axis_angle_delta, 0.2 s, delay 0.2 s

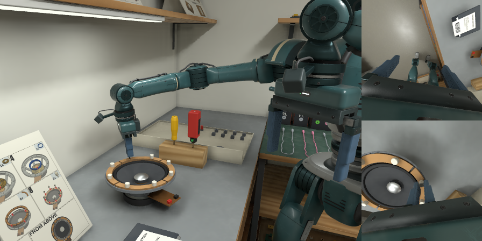R 498 -488 121, -8 3 -100, -24 -97 -1, 13. L 457 120 336, 0 0 -100, 0 -100 0, 110. Base. Camera 852 353 524, -53 -79 -30, -83 55 2

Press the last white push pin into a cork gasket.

right position: 0.0 0.0 -0.7; rotation: -0.11 0.97 -0.21 0.3; gripper: 0.0
left position: 0.0 0.0 0.0
base: 0.0 0.0 0.0
